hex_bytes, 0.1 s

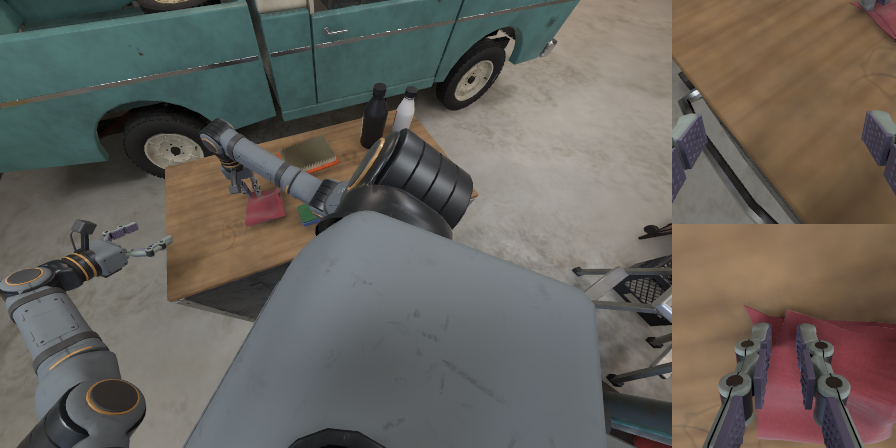R -278 614 447, 3 100 0, 99 -3 13, 18. L -495 550 266, 29 55 79, 94 -1 -34, 106. Camera 636, 0 88 47, 100 0 0

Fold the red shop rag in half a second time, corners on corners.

8037FE7D4800800800D59800800800800800800000
